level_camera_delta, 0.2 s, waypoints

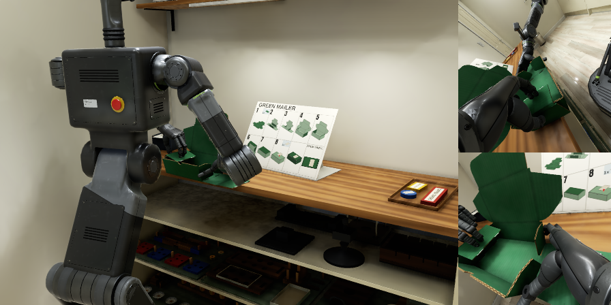R -88 521 1717, -65 59 48, 59 0 81, 96, tips 15 -36 106, 21 131 106, 4 130 108, -12 131 104, -31 125 83. L -240 472 1827, 19 98 -4, -77 17 61, 46, tips 15 -16 124, 23 -76 125, 6 -77 125, -10 -40 65, -21 -40 59. Base. Camera 1367, -1 25 97, 100 3 0

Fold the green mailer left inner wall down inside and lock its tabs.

R492500506500504500500t500500500i500499501m500501500r500500500l500500501 L501501500500500500499t500499500i500500500m500500500r500500499l500500499 B500500500
